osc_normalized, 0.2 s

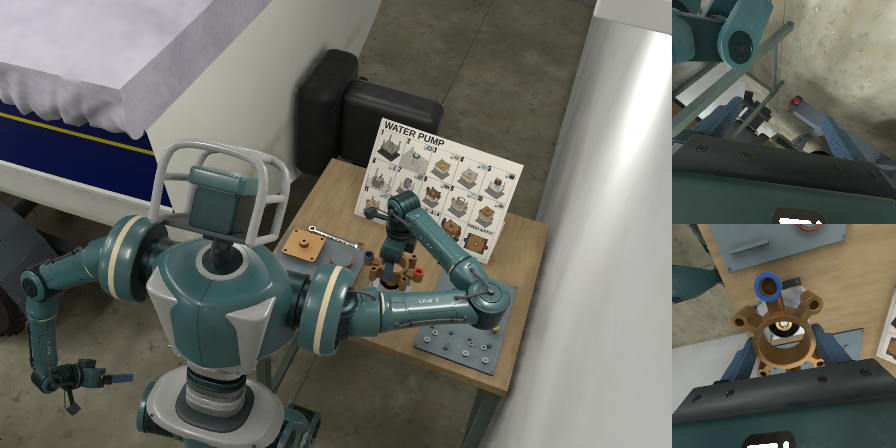R 375 -299 969, 0 0 -100, 99 -11 0, 74. L 82 390 557, 61 -46 -64, 18 87 -46, 110. Base. Camera -761 -391 2283, 67 15 -72, 27 -96 6

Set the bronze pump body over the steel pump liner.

[-0.002, -0.009, -0.026, 0.000, 0.000, 0.000, -0.17, 0.000, 0.000, 0.000, 0.000, 0.000, 0.000, -1.00, 0.000, 0.000, 0.000]
